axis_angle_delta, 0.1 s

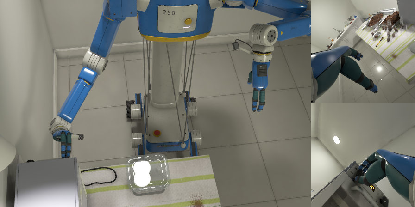R 628 -444 306, 100 7 0, -1 19 98, 21, tips 15 24 124, 22 60 126, 4 60 125. L 517 230 487, 0 0 -100, -100 0 0, 96, tips 15 12 123, 21 -106 124, 4 -106 125. Base. Camera 1388 -198 1726, -57 6 -82, 7 100 2

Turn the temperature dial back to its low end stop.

right position: 0.0 -0.1 0.0; rotation: 1.00 0.04 0.00 9.6; gripper: 0.6; thumb: 0.1 1.5 -0.3; index: -0.1 -1.0 -0.3; middle: 0.0 -0.5 -0.2
left position: 0.0 0.0 0.0
base: 0.0 0.0 0.0
